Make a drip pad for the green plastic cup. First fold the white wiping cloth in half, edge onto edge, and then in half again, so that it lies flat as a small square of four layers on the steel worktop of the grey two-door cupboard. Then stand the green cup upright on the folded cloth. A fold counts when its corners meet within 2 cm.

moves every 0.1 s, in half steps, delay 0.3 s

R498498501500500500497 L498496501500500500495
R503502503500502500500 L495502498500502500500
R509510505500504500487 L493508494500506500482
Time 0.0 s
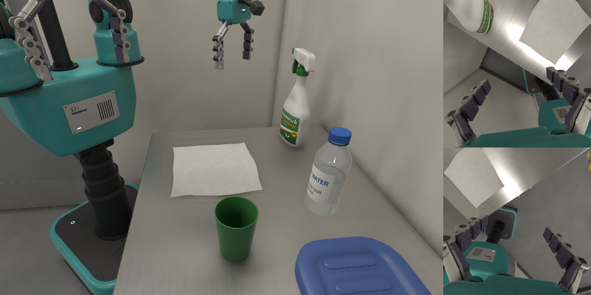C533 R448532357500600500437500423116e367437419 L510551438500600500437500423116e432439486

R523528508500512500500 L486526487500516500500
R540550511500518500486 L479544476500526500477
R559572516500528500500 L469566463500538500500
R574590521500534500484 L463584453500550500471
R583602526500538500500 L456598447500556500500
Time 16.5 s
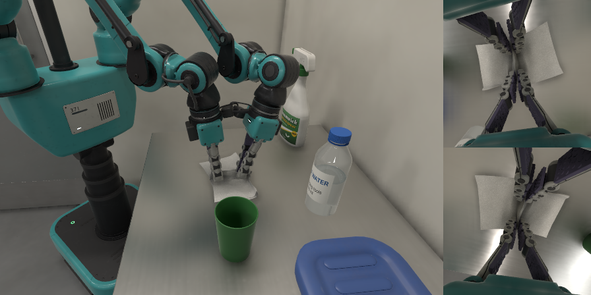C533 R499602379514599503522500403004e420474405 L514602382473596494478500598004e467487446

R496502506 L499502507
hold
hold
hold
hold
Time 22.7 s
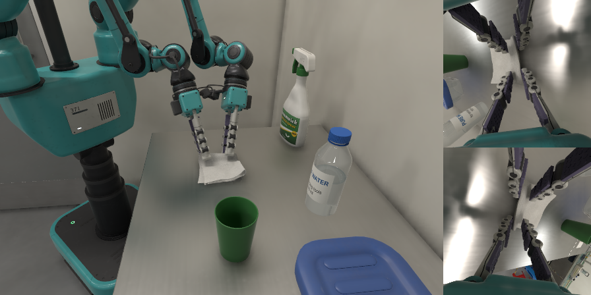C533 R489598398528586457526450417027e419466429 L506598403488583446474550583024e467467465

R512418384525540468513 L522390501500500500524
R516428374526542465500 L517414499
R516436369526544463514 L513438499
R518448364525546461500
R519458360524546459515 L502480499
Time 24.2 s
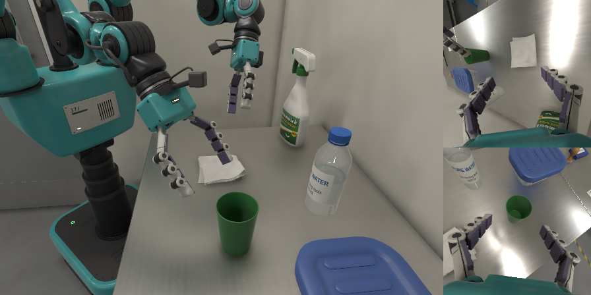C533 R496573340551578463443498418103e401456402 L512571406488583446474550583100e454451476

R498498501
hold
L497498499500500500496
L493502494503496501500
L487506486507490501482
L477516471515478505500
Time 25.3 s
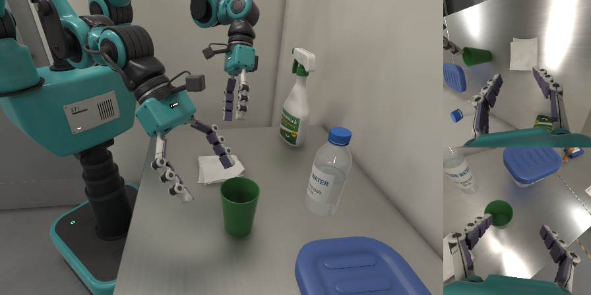C533 R496573338552576462441500420104e401457401 L509574402492587452463542583062e452451473

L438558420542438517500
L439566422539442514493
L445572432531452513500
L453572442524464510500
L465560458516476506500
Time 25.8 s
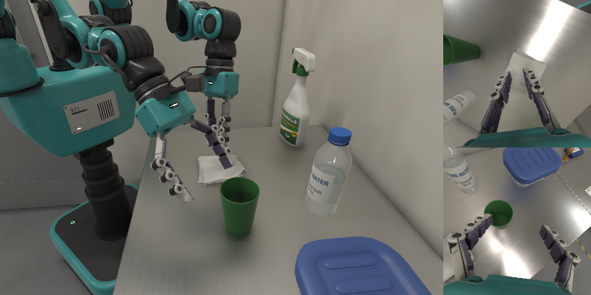C533 R496573338552577462441500420103e401457401 L497585386495597476428514568025e449456459

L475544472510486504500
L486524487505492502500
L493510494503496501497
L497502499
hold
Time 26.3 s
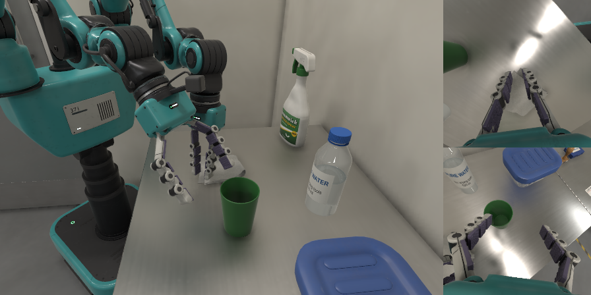C533 R496573337552577462441500420104e401457401 L490597376494599489415501553024e449468445

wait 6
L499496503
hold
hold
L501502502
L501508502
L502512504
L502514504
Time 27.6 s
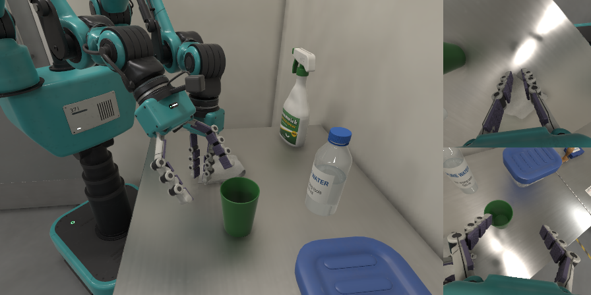C533 R496573337552576462441500420104e401457401 L489598376494599490415500552021e449469443

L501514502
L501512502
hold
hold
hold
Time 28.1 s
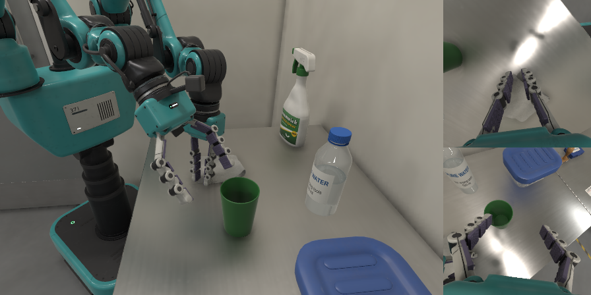C533 R496573337552577462441500420104e401457401 L490601376494599490415500552021e450471442

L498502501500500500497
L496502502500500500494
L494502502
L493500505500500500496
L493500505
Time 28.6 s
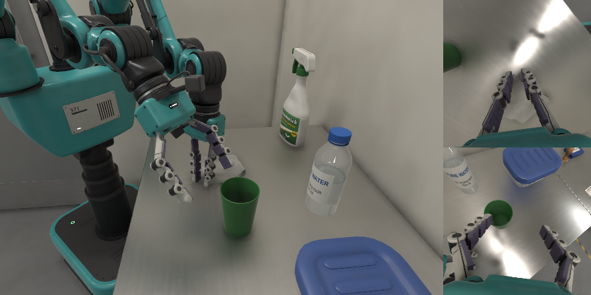C533 R496573337552576462441500420103e401457401 L490602376494599490415500552021e450472442

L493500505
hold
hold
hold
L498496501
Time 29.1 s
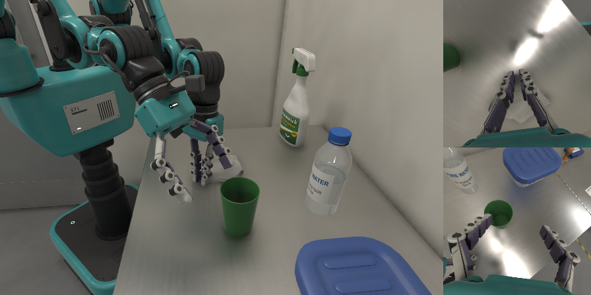C533 R496573337552576462441500420104e401457401 L489602376494599490415500552012e450471442

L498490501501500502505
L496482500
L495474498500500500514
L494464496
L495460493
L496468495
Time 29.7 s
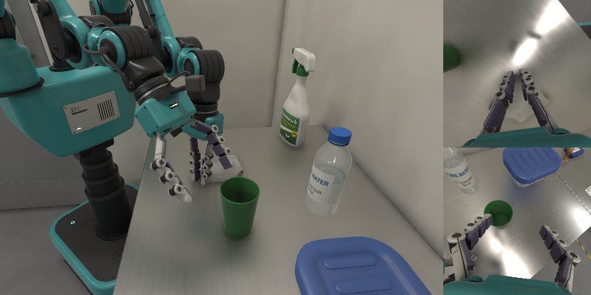C533 R496573337552577462441500420103e401457401 L489601376494599490415500552021e450471442

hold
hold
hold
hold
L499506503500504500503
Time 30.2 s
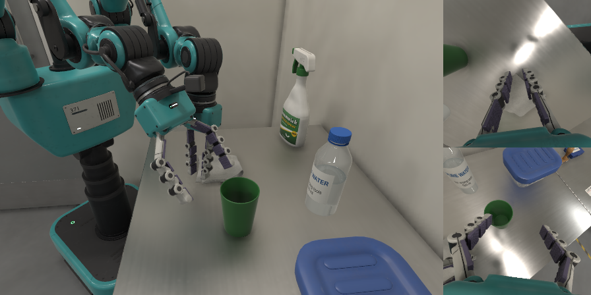C533 R496573337552576462441500420103e401457401 L488596375494599490415500552026e448467444

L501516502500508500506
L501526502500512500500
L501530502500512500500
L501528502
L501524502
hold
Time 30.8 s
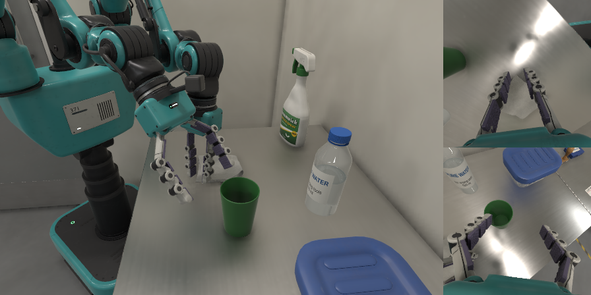C533 R496573337552577462441500420103e401457401 L488598375493599490417500556032e448469443

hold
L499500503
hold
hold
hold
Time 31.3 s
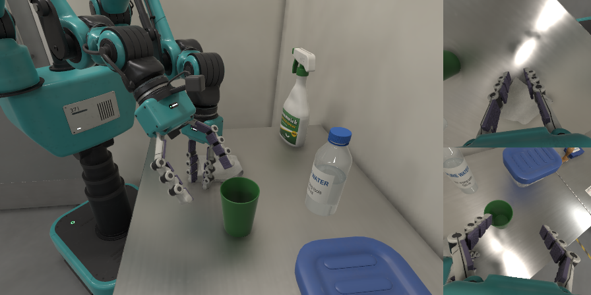C533 R496573337552576462441500420104e401457401 L488602375493599490418500558032e450472442

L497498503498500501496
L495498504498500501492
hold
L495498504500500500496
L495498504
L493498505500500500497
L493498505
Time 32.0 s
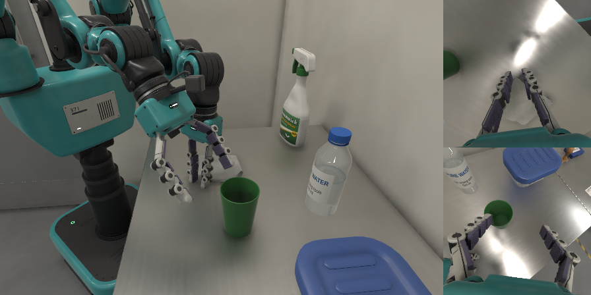C533 R496573337552576462441500420104e401457401 L488602376493599490418500558021e450472442

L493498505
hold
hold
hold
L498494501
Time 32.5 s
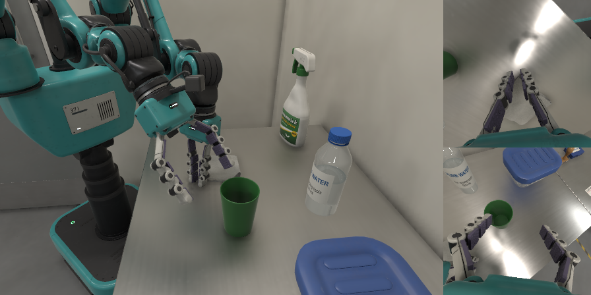C533 R496573337552576462441500420104e401457401 L487602376493599490418500558016e450471442

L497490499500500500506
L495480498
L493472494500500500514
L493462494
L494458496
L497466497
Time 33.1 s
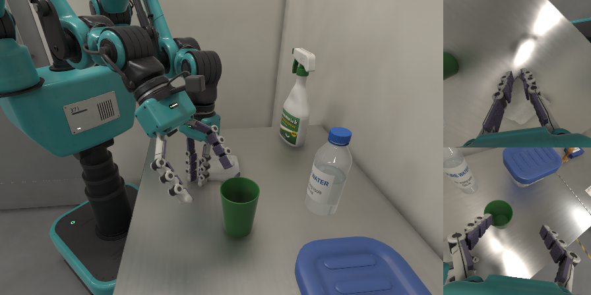C533 R496573337552577462441500420103e401457401 L487601376493599490418500558028e449471442

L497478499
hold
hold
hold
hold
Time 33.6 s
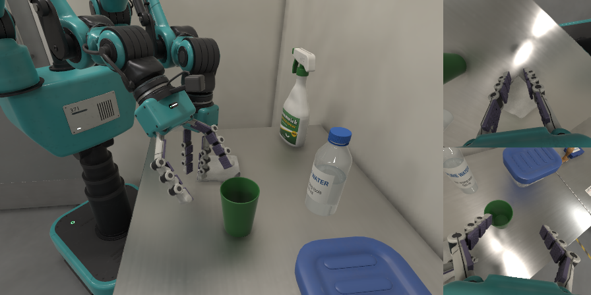C533 R496573338552576462441500420104e401457401 L486595375493599490418500558031e447467444

R503500512500498500500 L501488508497502499503
R508504523500496500500 L506478515494502501507
R520516546500492500500 L514458529486504504500
R531528558500488500497 L525440544482506508511
R546550546 L538430569478508509500
R554566520500492500490 L548428588478508509505
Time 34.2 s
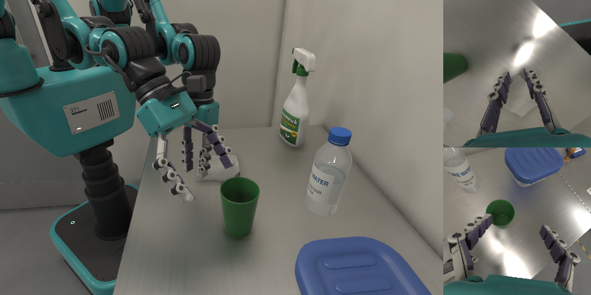C533 R497574339552577462442500419104e402457401 L486594376493599488419501558038e447466445

R556572494 L557438604478508509500
R550566481500498500496 L561446613482506508506
R537552480 L562454619483506507500
R526536485500500500475 L560456620484506504503
R513520490 L557460613486506504500
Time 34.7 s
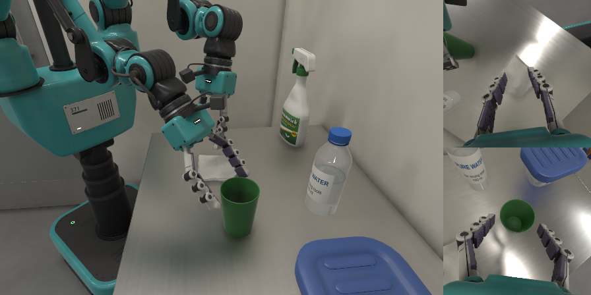C533 R506585344554576465446500416091e410465400 L495581391486596475422504562052e449457459

L550464598488504503500
R500498500 L538474575491504504500
R501490502 L526482552
R499474507
R497458512 L505492513
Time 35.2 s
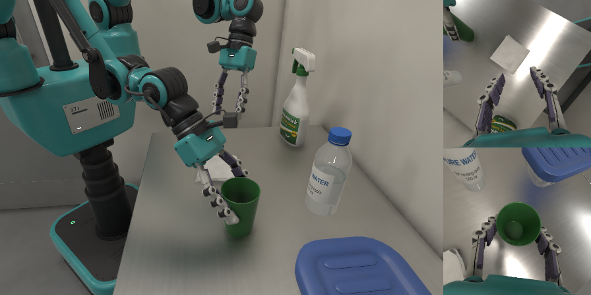C533 R510591342554576465446500416068e415472397 L506574412482592466424508564059e452451473

R493454514 L499494507500500500500
R494460511 L497494503
R496474506
hold
hold
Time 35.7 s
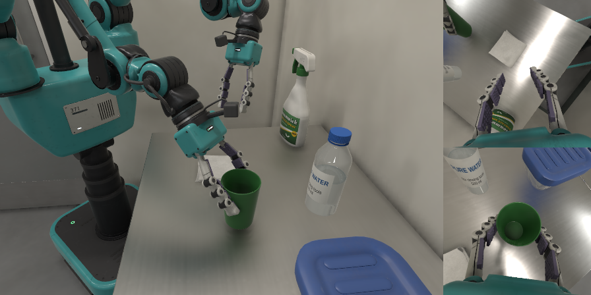C533 R510586344554577465446500416068e413469399 L509572417480591465424509565059e453451477

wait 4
L497498499
R497496499
hold
L497496499
hold
hold
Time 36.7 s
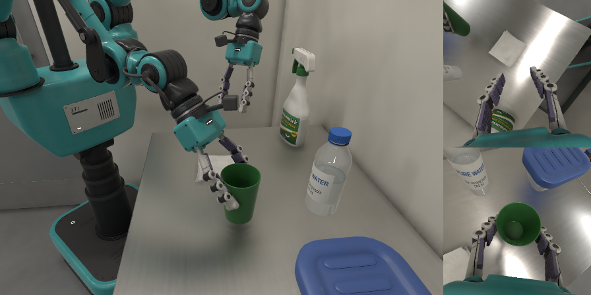C533 R510584344554576465446500416068e412467400 L509572417480591465424508565059e453451477

R494494511500498500500
R491492525500496500500
R485486552500492500500
R482482580500490500500
R476480608500486500500
R472482625500482500500
R471488627502482499500
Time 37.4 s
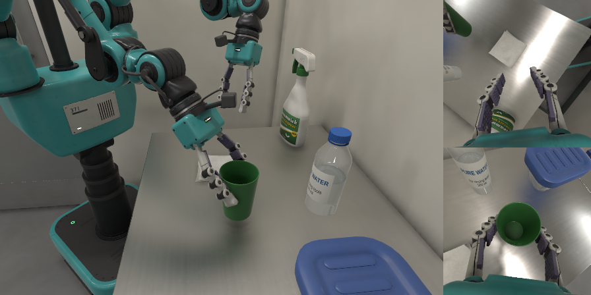C533 R509583347555577466448500415068e411465401 L509572417480591465424508565059e453451477

R473492616502482499500
R477496590
R483498563501490502500
R490498537
hold
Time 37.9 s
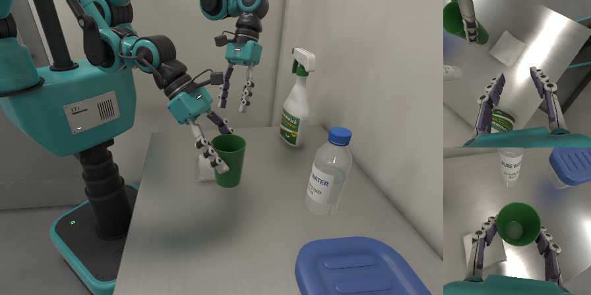C533 R505581369558576472457500410068e408459410 L509572417480591465424508565059e453451477

hold
hold
hold
R496498510
R492498523
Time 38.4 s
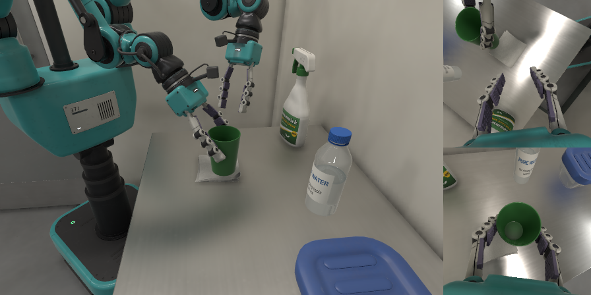C533 R503581377559577475461500408068e408457413 L509572417480591465424508565059e453451477

R487500547
R482504566
R482518571
R485532561
R490540539
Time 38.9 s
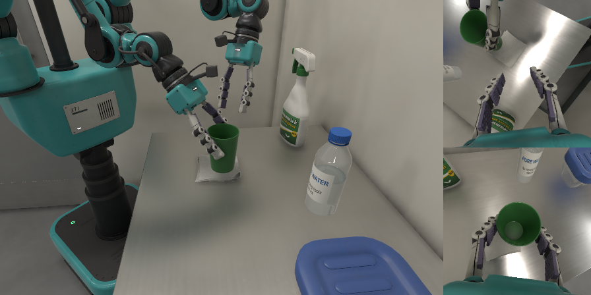C533 R502581382559577474461500408068e408457414 L509572417480591465424508565059e453451477

R495540519
R497534508
R496526502
R496516500
hold
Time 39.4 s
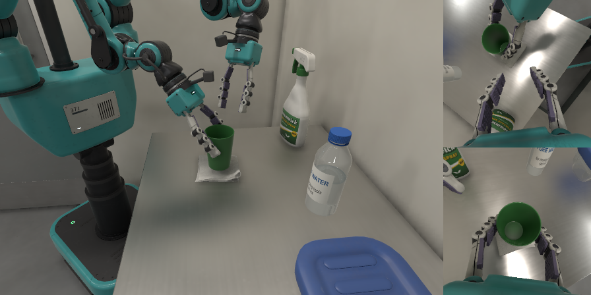C533 R500588391559577474461500408068e412460418 L509572417480591465424508565059e453451477

hold
R499504498
hold
hold
hold
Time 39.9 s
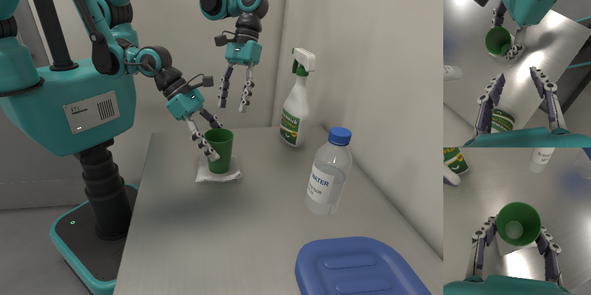C533 R500590391559577475461500408068e415463418 L509572417480591465424509565059e453451477

R497496499
hold
R497498499
hold
hold
R497496499
